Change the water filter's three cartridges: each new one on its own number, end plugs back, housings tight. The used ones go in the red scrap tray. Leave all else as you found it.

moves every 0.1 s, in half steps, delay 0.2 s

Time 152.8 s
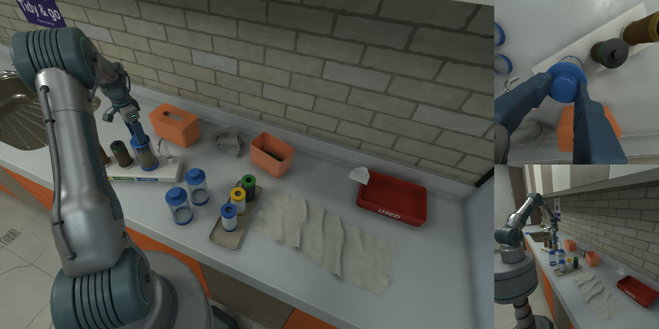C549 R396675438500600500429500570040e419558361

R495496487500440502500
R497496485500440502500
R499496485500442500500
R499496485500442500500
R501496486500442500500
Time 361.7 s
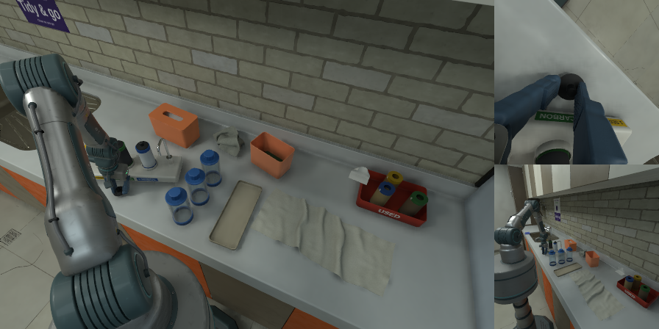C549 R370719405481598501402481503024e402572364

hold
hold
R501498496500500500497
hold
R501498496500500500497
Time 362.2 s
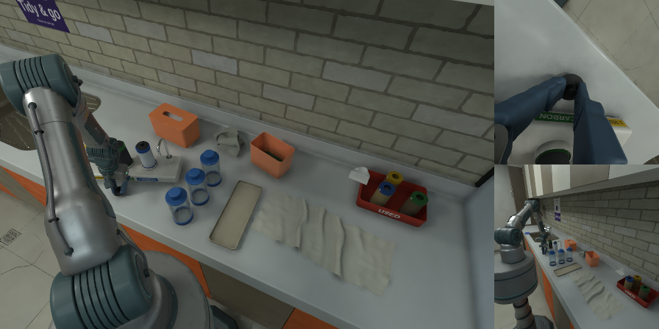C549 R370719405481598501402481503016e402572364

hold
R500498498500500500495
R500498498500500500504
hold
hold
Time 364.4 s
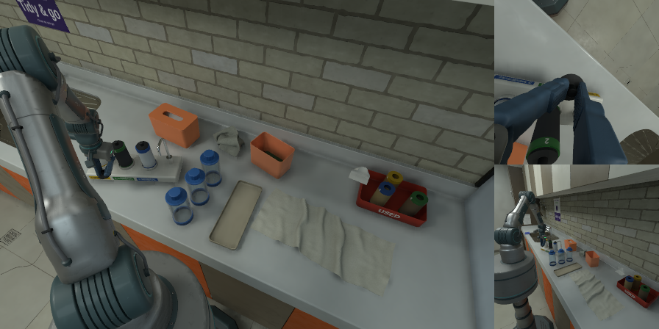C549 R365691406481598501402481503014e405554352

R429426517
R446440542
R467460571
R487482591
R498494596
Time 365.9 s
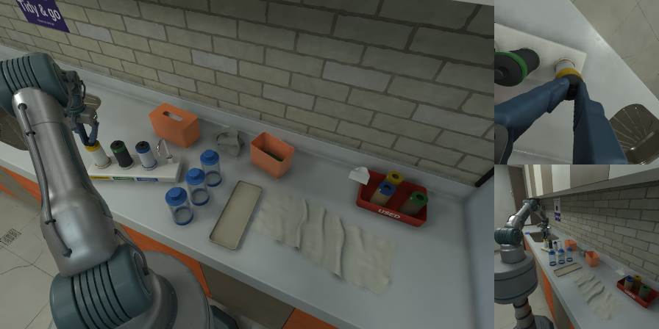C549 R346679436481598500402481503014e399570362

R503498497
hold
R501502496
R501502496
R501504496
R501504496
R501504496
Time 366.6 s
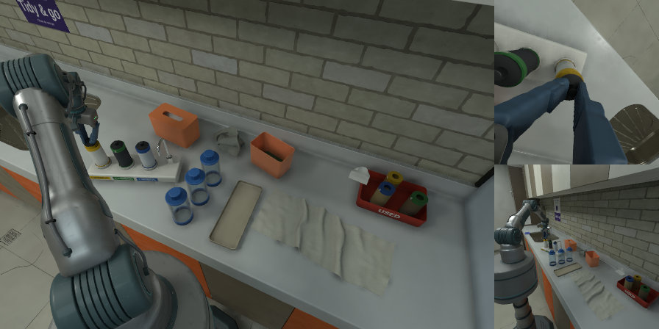C549 R347680436481598500402481503014e399571362

R501502496
R501500496
hold
hold
hold
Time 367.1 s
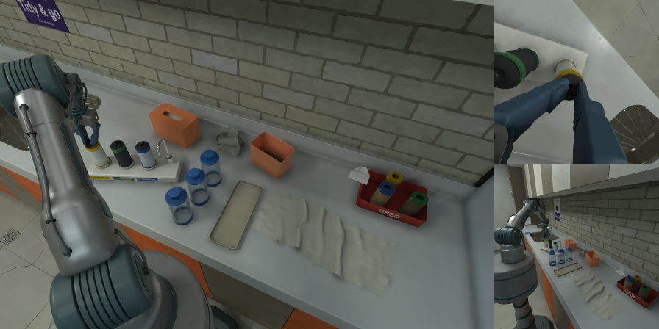C549 R347682436481598500402481503014e399572362

R501500496
R503502497
R503504497
R501502496
R501502496
R501504496
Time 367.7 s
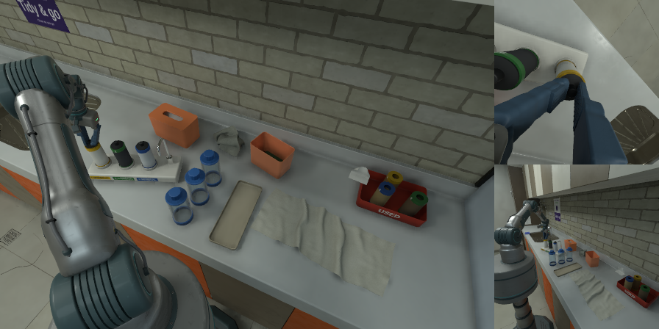C549 R347683436481598500402481503014e399572363

hold
hold
R500500498
R501496496500500500515
hold
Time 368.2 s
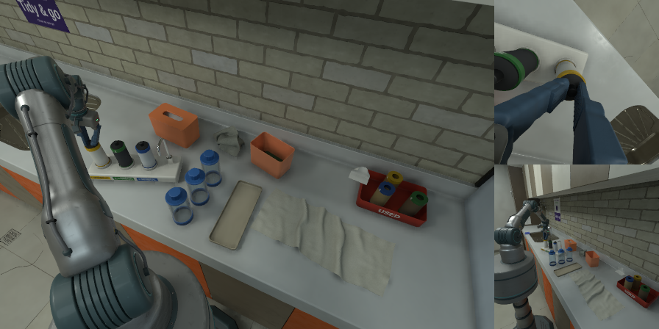C549 R347683436481598500402481503014e399572363

R501496496502500500506
hold
R501498496
hold
R501494496500502500506
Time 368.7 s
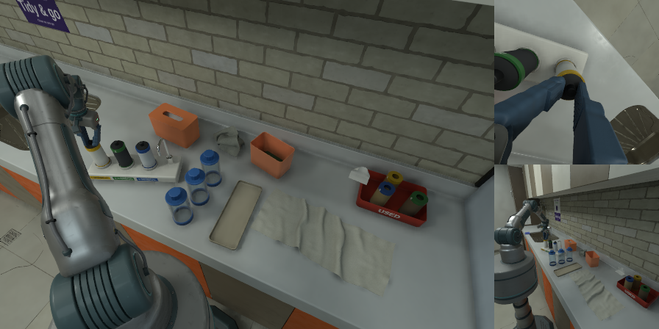C549 R347683436481598501402481503020e399572362

hold
R498494498500500500506
R496492499
R496490499
R497490495
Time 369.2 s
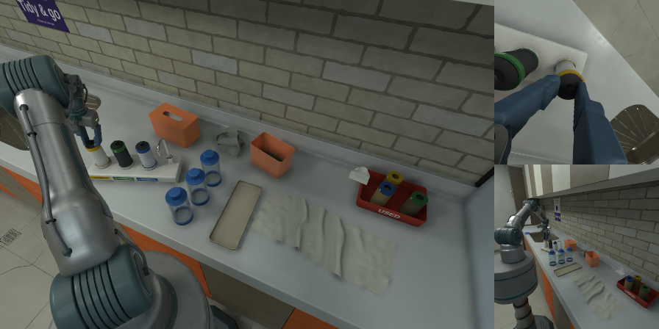C549 R346682436481598501402481504028e399572362

R499492496
R501496496
hold
hold
R501488496
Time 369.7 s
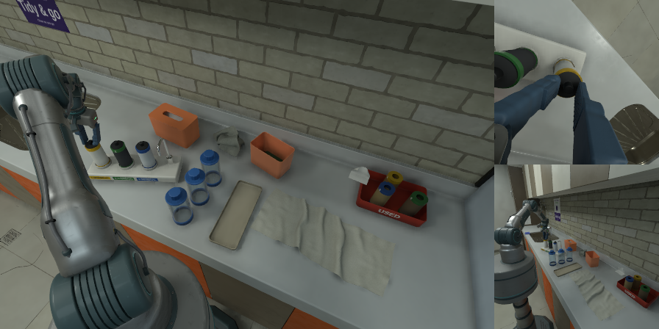C549 R346681436481598501402481504028e399571362

R499476496500500500505
R501458496
R506448493
R525448479501496496500
R547462461499492494509
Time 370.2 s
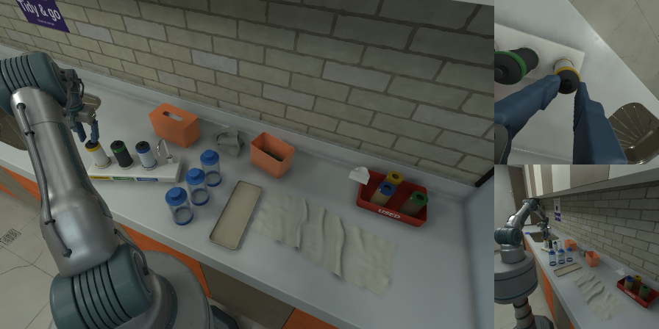C549 R346676436481598501402481504028e399570361

R567476443500488492500
R578488431500486490509
R585490428501484488500
R587488429501484488504
R586488431500484490500
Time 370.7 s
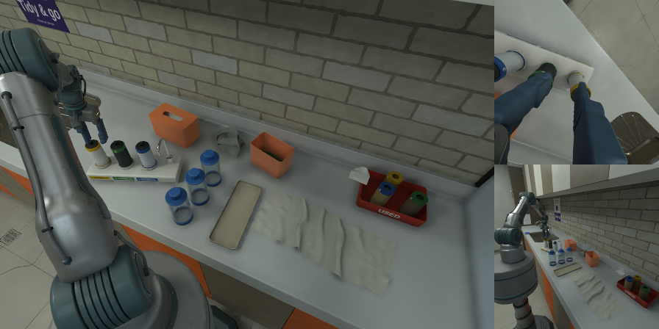C549 R360670425487599500401487495040e405556354

R586492431500484490503
R588492431501484488500
R590492431500486490503
R592494432500486492500
R594498434500486492500
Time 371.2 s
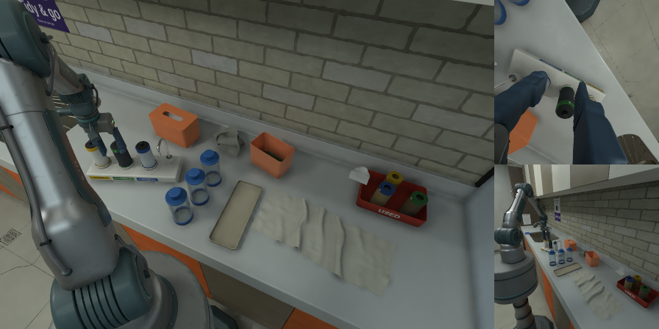C549 R382668408495600500402495481051e414542343

R597502439499486494500
R598504441499488496504
R600504442498488498500
R598504443500488498500
R598506445500488498500
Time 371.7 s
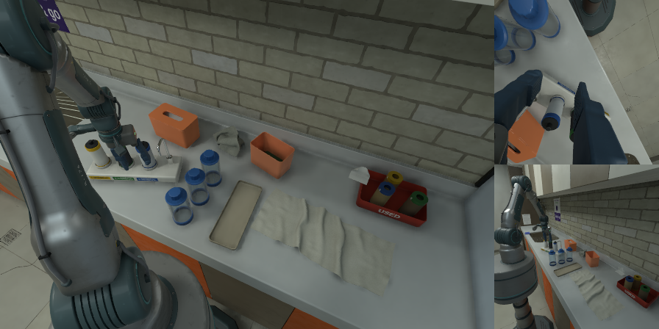C549 R405668393499600500405499470054e425533334

R595508447500488498503
R593510448498488498500
R584514452498490498500
R561530464498494498500
R536546477500496498500
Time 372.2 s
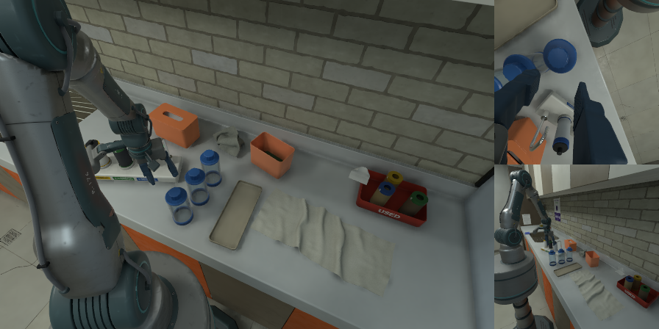C549 R429671380499600500409499459057e436527327

R515556489
R505552497
R502540498
R503526497
R501512494
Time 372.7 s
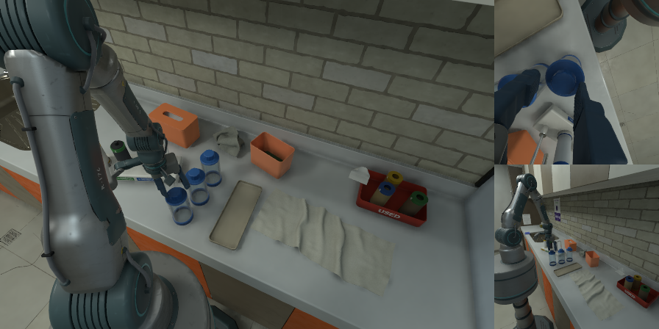C549 R436683376500600500410500457057e439531335

hold
hold
hold
R502500498500500500496
R505502497500500500490
R507502497
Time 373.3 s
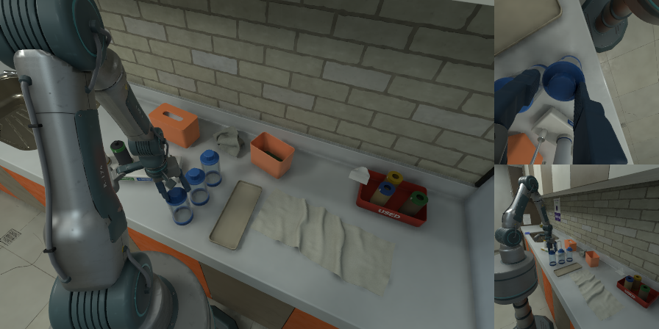C549 R436685376500600500410500457057e438533338

hold
hold
R502498498
R502498498500500500490
hold
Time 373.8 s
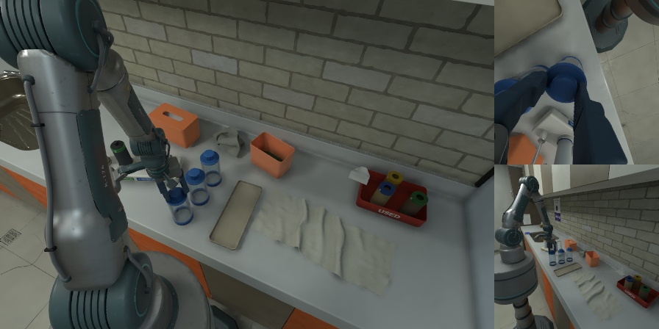C549 R437686376500600500410500457047e439534339

hold
R501498496
R501498496500500500490
R501498496500500500490
R501498496500500500490
hold
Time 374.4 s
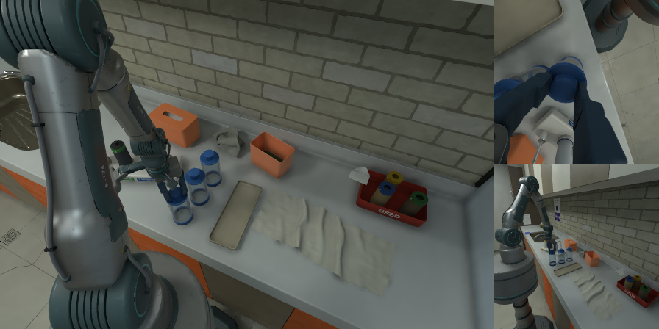C549 R437686376500600500410500457040e439534339

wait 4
R500488498
R500476498
R500458498
R498446498502498500500
R490438500502490500500
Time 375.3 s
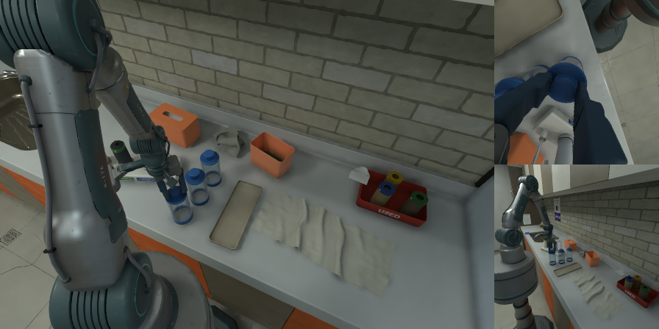C549 R437683376500600499410500457040e439533338

R479438502500482500500
R470446506500472500500
R463456509500466500500
R459460512500462500500
R459460512500462500500
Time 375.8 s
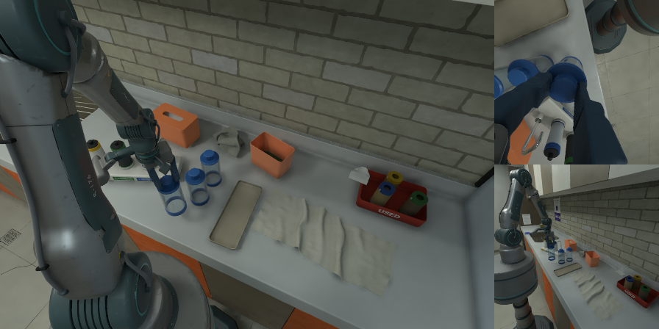C549 R432670377500600500417500444040e438526325

R459460512500462500500
R459462510500462500500
R459460512500462500500
R461460510500462500500
R461462510502464500500
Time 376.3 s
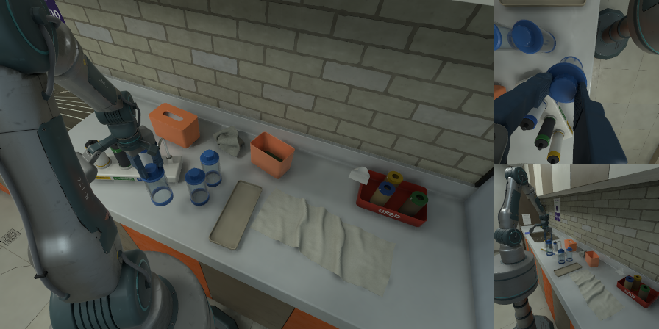C549 R422661381500600499440500420040e435525320

R459466510502462500500
R458466514500462500500
R458464516500462502500
R458466516500464502500
R460470516502462500500
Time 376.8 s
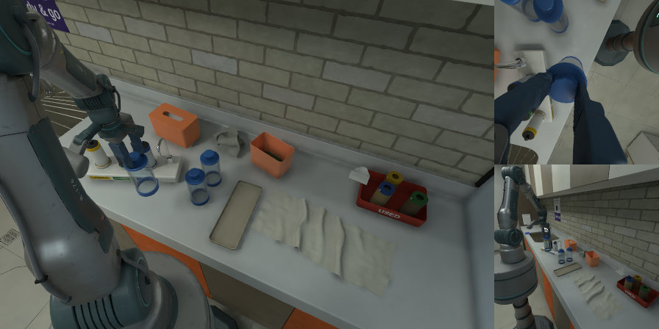C549 R411652384500600500470500405040e432524317

R459472518502462500500
R459472520500462500500
R459474522500464500500
R459476522500462500500
R459478522502462500500
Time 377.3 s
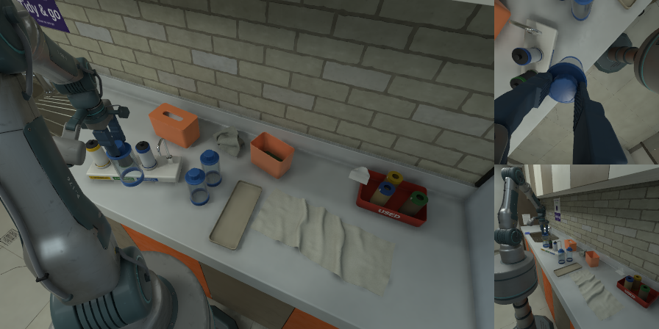C549 R401645390500600499503499400040e429524318

R458478524502462500500
R458480524502464500500
R456480525500462500500
R456482525500462502500
R458482526502462502500
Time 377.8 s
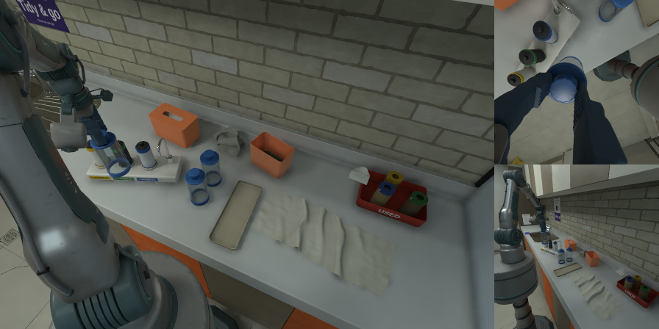C549 R390641396500600499535499406040e424527322

R458482526502464500500
R458480526502462500500
R456482525502462500500
R457482528502462502500
R460484526502464500500
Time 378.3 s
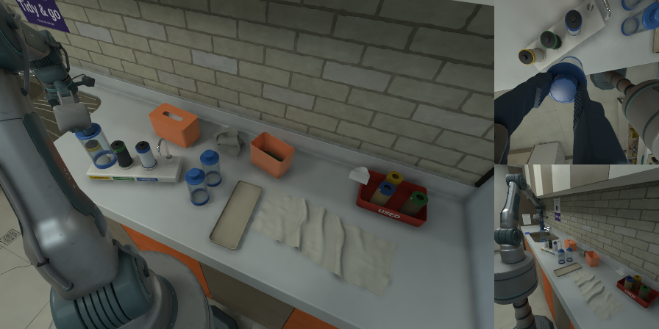C549 R379637404500600499565499424040e419530328

R461484529502464500500
R463486531502462500500
R464488533500462502500
R468490536500462502500
R474492537502462500500
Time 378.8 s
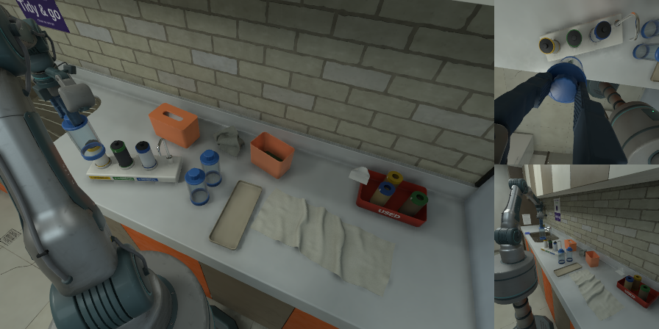C549 R368634412500600499586499449040e413535334

R475490540502462500500
R477490540502464500500
R477492542502464500500
R479496542502462500500
R478496544502462502500
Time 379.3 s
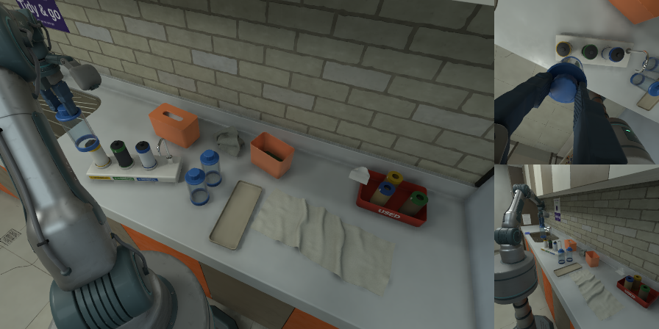C549 R361633422501600499598499480040e408543342

R480498545502464502500
R481500543502466500500
R482506537502470500500
R485520523502478500500
R492534510502488502500
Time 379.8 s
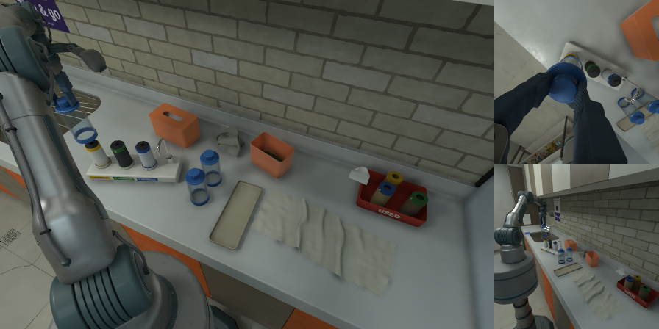C549 R356633434501600499599499512040e403554351

R498534502
R500524498
R501510496500500500500
hold
hold
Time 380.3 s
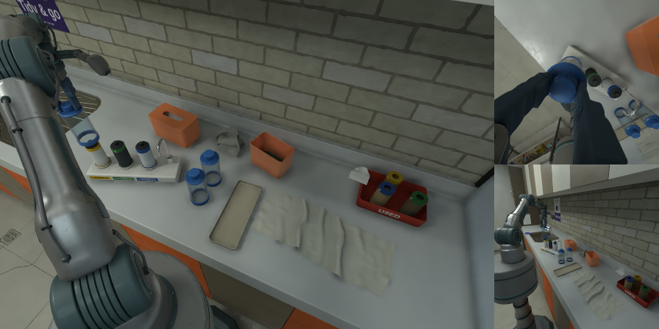C549 R354641437500600500598500520040e401560355

R501496496
hold
R503500497
R503508497
R503520497
R503532497
R501540496
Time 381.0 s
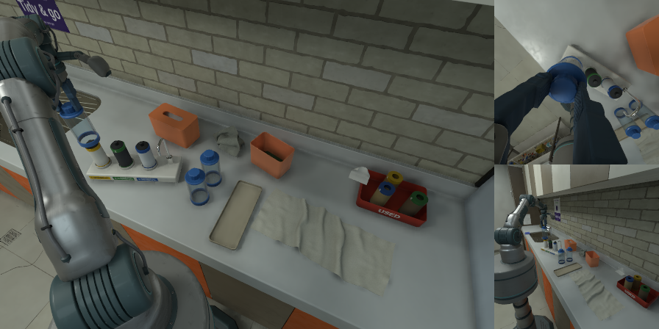C549 R354642437500600500598500520040e401560356

R499546496
R499550494
R501552494
R501554494
R501554496
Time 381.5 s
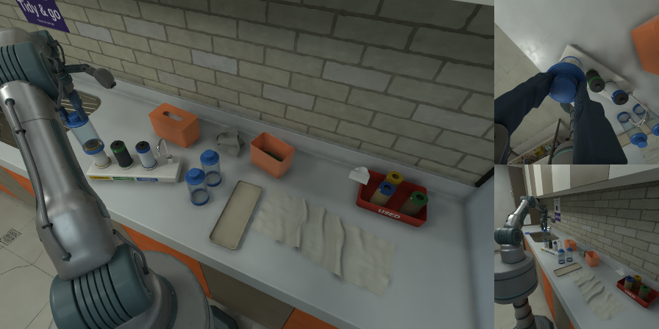C549 R354653437500600499598500520040e400563357

R501550496
R501548496
R501538496
R501524496
R503512497
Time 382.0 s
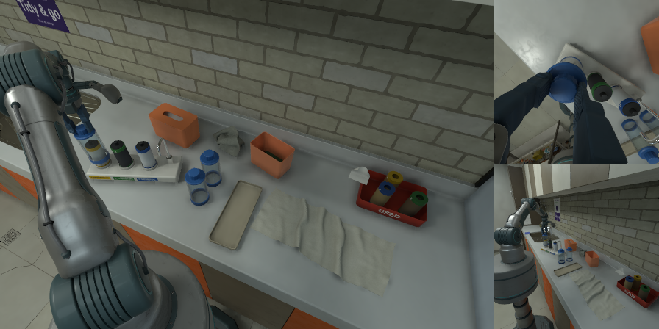C549 R354667437500600499598500520040e398568360

hold
hold
hold
R501498496
R499500496
R499502496
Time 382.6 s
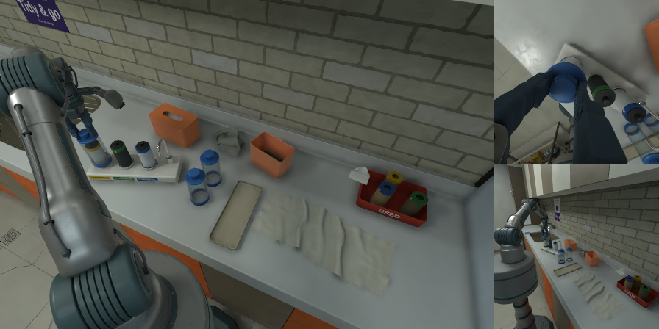C549 R354672437500600500598500520040e398570361

R501502496
hold
R503500497
R500498498
R500500498
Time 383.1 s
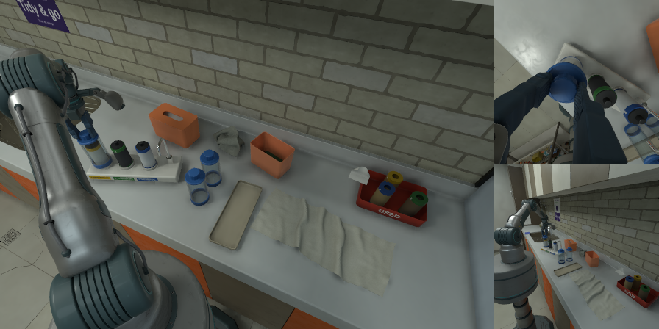C549 R354673437500600499598500520040e398570361

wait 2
R502500498502506500500
R503500497502512500500
R503500497500522500500
R501500494500528500500
R502500492500536500500
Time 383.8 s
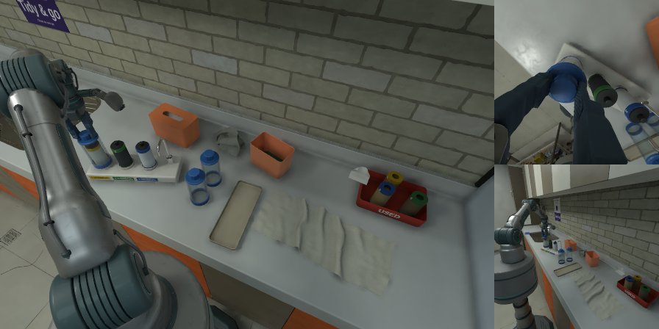C549 R354673437500600500599500517040e398570361

R500500490500544500500
R500500490500552500500
R498500489500558500500
R498500489500562500500
R498500489500562500500
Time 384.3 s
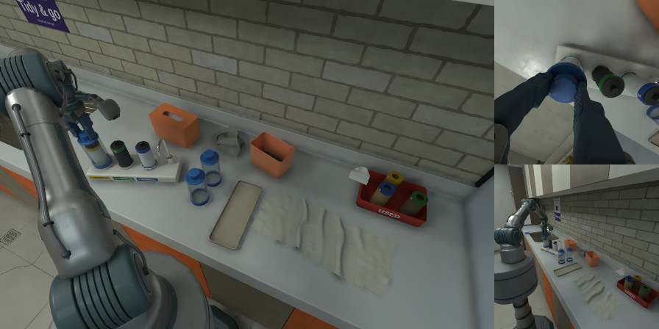C549 R354673435500600500599500484040e398569360

R496500491500562500500
R496500491500562500500
R494500491500562500500
R493500492500562500500
R493500492500562500500
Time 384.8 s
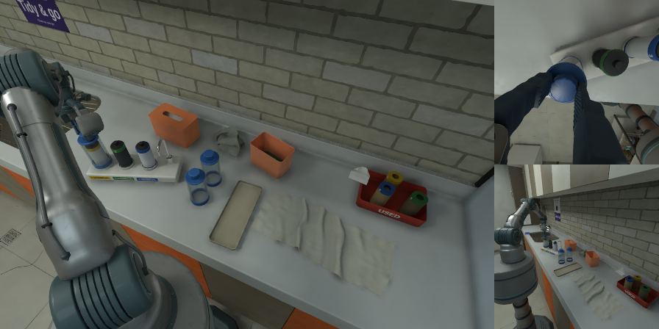C549 R353673433500600500580500440040e397568359

R493500492500562500500
R493498494500562500500
R493498496500562500500
R493498496500562500500
R492498498500562502500
